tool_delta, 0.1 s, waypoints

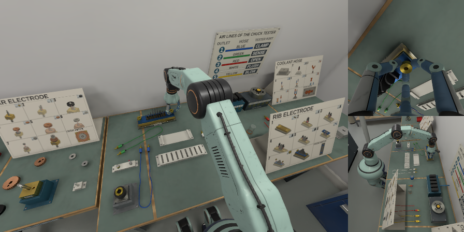R -17 588 613, -3 100 1, 56 3 -83, 24, tips 0 -19 146, 17 11 146, -18 10 146. Base. Camera 650, 0 72 69, 100 0 0

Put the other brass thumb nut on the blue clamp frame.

R501500502500500432507t500496500i503501500m497501500 B499500500
